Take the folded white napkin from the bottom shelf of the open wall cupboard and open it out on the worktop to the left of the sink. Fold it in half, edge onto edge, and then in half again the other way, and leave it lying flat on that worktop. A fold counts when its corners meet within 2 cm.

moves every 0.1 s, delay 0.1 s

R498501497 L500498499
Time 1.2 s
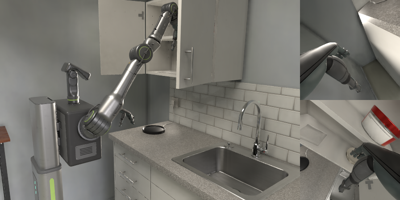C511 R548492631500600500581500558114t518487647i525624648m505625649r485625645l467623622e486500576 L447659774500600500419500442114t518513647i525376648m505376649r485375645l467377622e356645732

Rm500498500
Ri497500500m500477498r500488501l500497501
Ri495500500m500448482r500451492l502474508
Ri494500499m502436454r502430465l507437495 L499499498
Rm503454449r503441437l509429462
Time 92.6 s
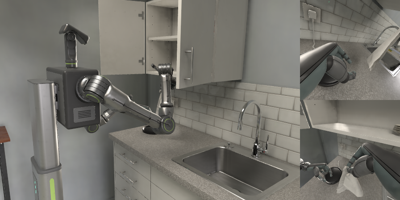C511 R522560651471583548567482572000t512548647i520563649m508553575r488551567l474550560e518598572 L497621688533557425408501460019t518471648i518418649m508449588r488452578l475453571e386633688

hold
hold
L502479494498500500500i500503500
L505458488497499499500t500496501i500506500
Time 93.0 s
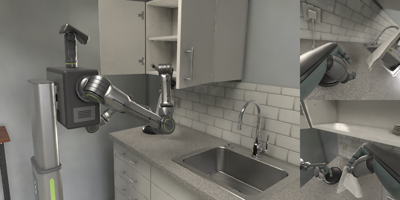C511 R522560651471583548567482572000t512548647i520563649m508553575r488551567l474550560e518598572 L497621688533557425408501460019t518471648i518418649m508449588r488452578l475453571e386633688

L507440483496499498500
L507436481495499498500t500496500
L507434480495499497500i500503499
L507435480494499497500t500494498i501506498m500500499r500500499l500500499
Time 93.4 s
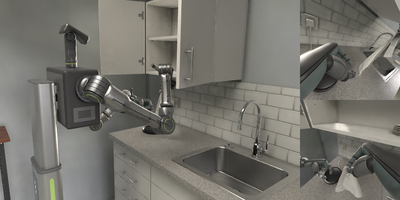C511 R522560651471583548567482572000t512548647i520563649m508553575r488551567l474550560e518598572 L499603683535553423409500459012t518467648i518424649m508449588r488452578l475453571e392630690

L507434481495499497500t499500500i500501500m499500500r500499500l500501500
L507435481494499498500t500497500i500503500r500500499l500500499
L508437479495499498500t501493498i501507498m500500497r500499497l500499497
L510442477494499498500t500499500i499498500m500500501r500500501l500500501
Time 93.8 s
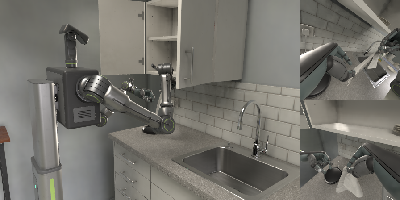C511 R522560651471583548567482572000t512548647i520563649m508553575r488551567l474550560e518598572 L501585678538548421410501457009t518465648i519427649m507449588r488452578l475454571e401623694

L513452475495499497500
L515461474495498497500t499504502l500500502
L516468474495498497500
L515472474495497497500l501500500
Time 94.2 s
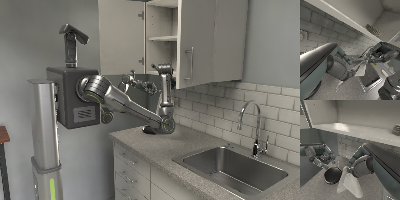C511 R522560651471583548567482572000t512548647i520563649m508553575r488551567l474550560e518598572 L506567669540541418410500456009t518464648i518426649m507448589r488452579l474453571e412617694

L511480481
hold
L501496496
hold
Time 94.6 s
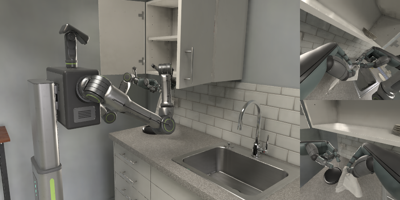C511 R522560651471583548567482572000t512548647i520563649m508553575r488551567l474550560e518598572 L510560663543538418411500454009t518464648i518426649m507448589r488452579l475454571e420615688

hold
hold
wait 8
L503502496500499500500t500501499i500497500
L507506493500498500500t500505499i500494500
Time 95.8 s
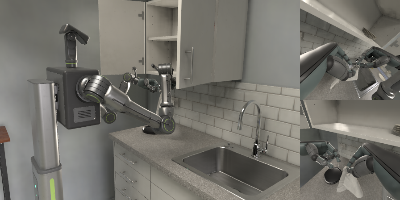C511 R522560651471583548567482572000t512548647i520563649m508553575r488551567l474550560e518598572 L510560663543537418411500454009t518464648i518426649m507448589r488452579l475454571e420615688

L511509490t500506500i500493501
L512509489500497500500i499495500
L511506487
L510503487
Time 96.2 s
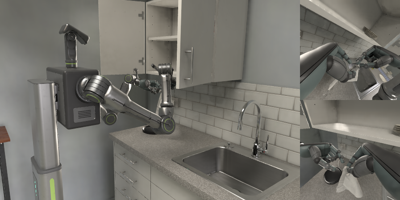C511 R522560651471583548567482572000t512548647i520563649m508553575r488551567l474550560e518598572 L514563661545537419412500452017t518469648i518419649m507448589r488452579l475454571e422617682

L509500486
L509499487
L506499490
hold
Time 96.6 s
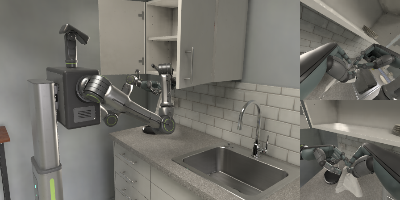C511 R522560651471583548567482572000t512548647i520563649m508553575r488551567l474550560e518598572 L517564657546537419413500451018t518470648i518419649m507448589r488452579l475454571e425617675

hold
hold
hold
hold
